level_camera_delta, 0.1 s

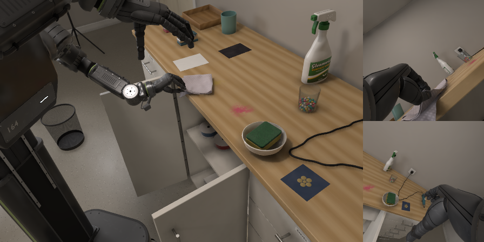R -66 259 538, 17 98 2, 98 -17 9, 81, tips 13 -10 103, 18 89 104, 3 90 105, -11 90 102, -24 88 86. L -73 647 977, 83 53 19, -52 85 -12, 0, tips 13 -28 104, 18 -38 104, 3 -37 105, -11 -38 102, -23 -40 91. Camera 1562, -8 64 76, 99 13 0

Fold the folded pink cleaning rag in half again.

R500500500500500500500t500500500i500500500m500500500r500500500l500500500 L498500502500502500500t501493498i499504498m501502499r500500500l499499500
